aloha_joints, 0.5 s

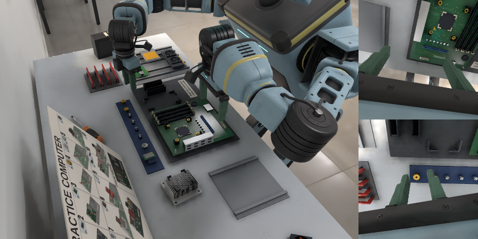R joints 123 38 -91 94 -88 91 -138, 548 -191 91, -1 0 -100, -26 97 0, 33. L joints 126 38 -77 126 103 -101 90, 383 134 171, 0 0 -100, 1 -100 0, 102. Torso joints 354. Base. Camera 739 734 732, -29 -69 -66, -92 40 -2
[2.193, 0.664, -1.343, 2.198, 1.794, -1.757, 1.571, 0.93, 2.149, 0.656, -1.587, 1.645, -1.533, 1.581, -2.413, 0.30, 0.354, 0.000, 0.000, 0.000]

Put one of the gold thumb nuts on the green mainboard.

[2.195, 0.664, -1.341, 2.197, 1.797, -1.758, 1.571, 0.93, 2.108, 0.598, -1.598, 1.481, -1.568, 1.539, -2.520, 0.30, 0.354, 0.000, 0.000, 0.000]
